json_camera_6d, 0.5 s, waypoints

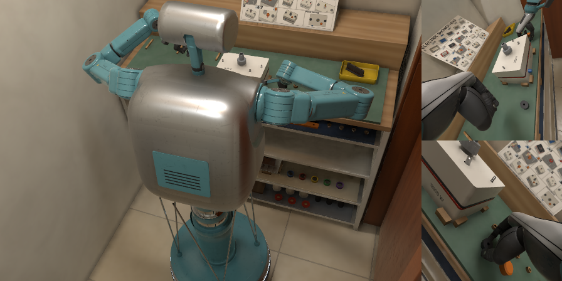R 301 -201 1688, 11 65 75, 15 -75 64, 11, tips 15 28 124, 15 65 125, 6 44 66. L -98 -365 1706, 10 66 74, -87 42 -26, 0, tips 21 -44 80, 17 -48 125, 7 -43 75. Base. Camera 1984, -10 -66 -74
{"right": {"position": [0.301, -0.201, 1.688], "rotation": [-0.983, -0.043, 0.178, 0.149, -0.755, 0.639], "gripper": 0.011, "thumb": [0.015, 0.028, 0.124], "index": [0.015, 0.065, 0.125], "middle": [0.006, 0.044, 0.066]}, "left": {"position": [-0.098, -0.365, 1.706], "rotation": [0.485, 0.620, -0.617, -0.869, 0.424, -0.256], "gripper": 0.000, "thumb": [0.021, -0.044, 0.080], "index": [0.017, -0.048, 0.125], "middle": [0.007, -0.043, 0.075]}, "base": [0.000, 0.000, 0.000]}

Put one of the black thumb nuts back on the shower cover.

{"right": {"position": [0.299, -0.215, 1.673], "rotation": [-0.991, 0.001, 0.136, 0.089, -0.751, 0.654], "gripper": 0.000, "thumb": [0.016, 0.043, 0.120], "index": [0.017, 0.051, 0.121], "middle": [0.006, 0.045, 0.062]}, "left": {"position": [-0.098, -0.364, 1.706], "rotation": [0.492, 0.613, -0.618, -0.863, 0.433, -0.258], "gripper": 0.000, "thumb": [0.021, -0.045, 0.080], "index": [0.017, -0.048, 0.124], "middle": [0.007, -0.043, 0.075]}, "base": [0.000, 0.000, 0.000]}
